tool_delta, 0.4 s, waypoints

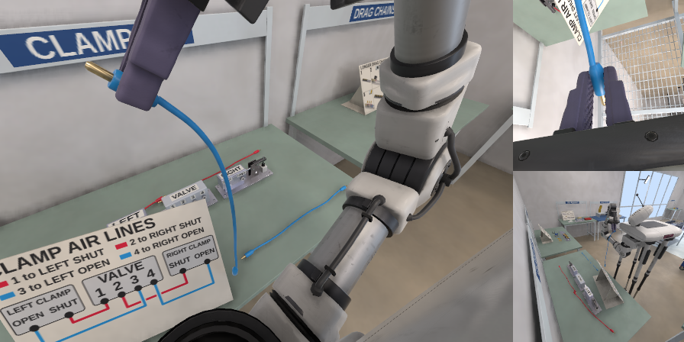R -82 50 145, -61 78 -12, 37 14 -92, 12. Base. Head -25 43. Camera 633, 0 68 73, 100 0 0

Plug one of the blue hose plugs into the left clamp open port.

R500500500500500500488 B553432450
